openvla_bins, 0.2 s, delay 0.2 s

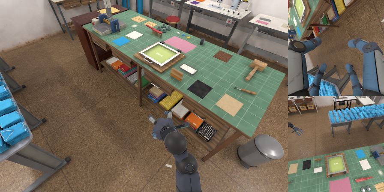R 81 137 682, -8 -5 100, -53 85 0, 92, tips 0 -58 147, 50 0 147, 0 50 147, -50 0 147. Base. Head -44 51. Camera 1725, 0 -63 -78

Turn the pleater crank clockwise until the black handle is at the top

128 118 130 147 109 121 113 128 133 128 127 128 128 128 127 128 128 128 128 128 128 128 128 128
